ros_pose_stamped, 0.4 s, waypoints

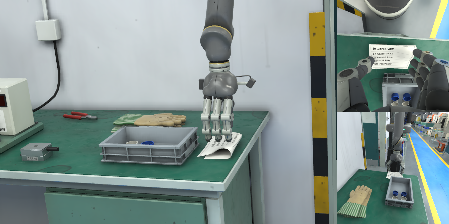R 509 62 891, 0 1 -100, 0 100 1, 99, tips 0 -63 176, 30 61 178, 0 60 178, -30 60 178. Camera 54 1615 1418, 36 -89 -27, -93 -35 -10
pose: {position: {x: 0.5093, y: 0.0623, z: 0.8907}, orientation: {x: -0.001, y: 1.000, z: 0.007, w: 0.001}}
gripper: {position: 0.0992}
thumb: {thumb_x: 0.0000, thumb_y: -0.0625, thumb_z: 0.1763}
index: {index_x: 0.0303, index_y: 0.0607, index_z: 0.1779}
middle: {middle_x: 0.0000, middle_y: 0.0599, middle_z: 0.1783}
ring: {ring_x: -0.0303, ring_y: 0.0600, ring_z: 0.1784}

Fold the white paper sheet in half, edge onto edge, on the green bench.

pose: {position: {x: 0.5085, y: 0.0621, z: 0.8763}, orientation: {x: 0.002, y: 1.000, z: 0.007, w: 0.001}}
gripper: {position: 0.0995}
thumb: {thumb_x: 0.0000, thumb_y: -0.0622, thumb_z: 0.1762}
index: {index_x: 0.0303, index_y: 0.0607, index_z: 0.1786}
middle: {middle_x: 0.0000, middle_y: 0.0603, middle_z: 0.1783}
ring: {ring_x: -0.0303, ring_y: 0.0604, ring_z: 0.1784}
